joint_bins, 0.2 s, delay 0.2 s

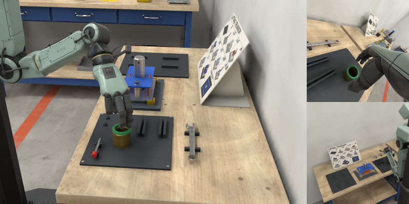R joints 8 -9 129 -31 -92 46, 455 -150 955, 6 -4 -100, 46 -89 6, 85, tips 20 2 149, 30 107 150, 8 106 150, -13 49 79. Torso joints 731. Base. Camera 643 -1076 1512, -8 88 -47, 100 10 1

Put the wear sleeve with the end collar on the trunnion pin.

130 128 126 129 130 126 157 128 134 128 128 126 128 128 125 128 128 128 127 128 128 128 128
